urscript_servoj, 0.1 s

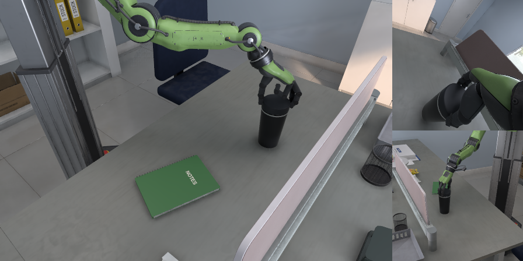R joints 34 13 55 -53 5, 658 -322 168, -3 -13 -99, 98 -20 0, 75, tips 15 4 125, 24 94 126, 6 94 125, -10 42 56. Torso joints 862. Camera 358 -1019 674, 6 75 -65, 100 -8 -1
servoj([0.5875, 0.2286, 0.9571, -0.9249, 0.0868])
rq_move(57)
set_thumb([0.015, 0.004, 0.125])
set_index([0.024, 0.094, 0.126])
set_middle([0.006, 0.094, 0.125])
set_ring([-0.010, 0.042, 0.056])
set_torso([0.862])

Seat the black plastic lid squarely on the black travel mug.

servoj([0.5931, 0.2263, 0.9233, -0.8963, 0.0825])
rq_move(97)
set_thumb([0.017, 0.041, 0.119])
set_index([0.023, 0.075, 0.126])
set_middle([0.006, 0.075, 0.123])
